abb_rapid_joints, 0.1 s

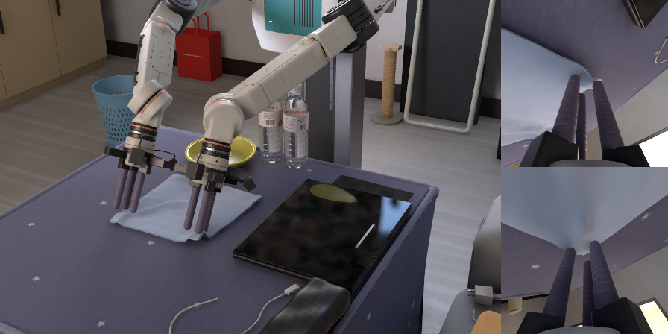R joints 91 -2 52 35 86 52 -156, 905 -31 699, 52 0 -85, -10 99 -6, 28. L joints 94 15 55 49 -73 -48 8, 904 168 699, 52 0 -85, 60 71 37, 26. Torso joints 581. Camera 1870 901 1460, -76 -46 -46, -51 86 -4
T_ROB_R: MoveAbsJ [91.0,-2.4,52.3,34.9,86.4,52.1,-156.5], vmax, fine, tool0;
T_ROB_R: g_MoveTo 28.3;
T_ROB_L: MoveAbsJ [93.9,15.3,55.5,49.4,-72.9,-48.0,8.3], vmax, fine, tool0;
T_ROB_L: g_MoveTo 25.6;
Set_torso [581.0];

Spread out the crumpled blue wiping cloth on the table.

T_ROB_R: MoveAbsJ [91.0,-2.5,52.2,34.7,86.4,52.1,-156.4], vmax, fine, tool0;
T_ROB_R: g_MoveTo 39.9;
T_ROB_L: MoveAbsJ [93.8,15.2,55.4,49.2,-73.0,-47.9,8.3], vmax, fine, tool0;
T_ROB_L: g_MoveTo 39.3;
